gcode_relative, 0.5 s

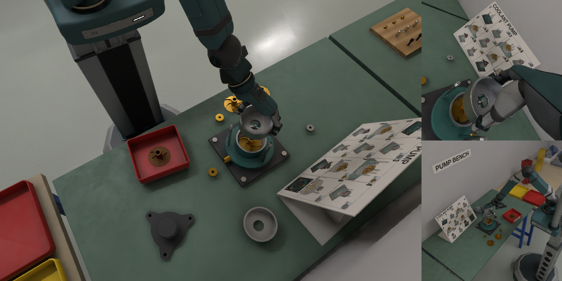R 562 269 187, 1 -3 -100, 87 49 0, 93, tips 15 -10 124, 21 98 124, 4 98 125. Base. Camera 841 -34 837, -39 22 -89, 48 88 0

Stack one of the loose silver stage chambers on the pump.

G91 G1 X0.8 Y-0.2 Z-51.8 A0.0 B0.0 C0.0 S77.3
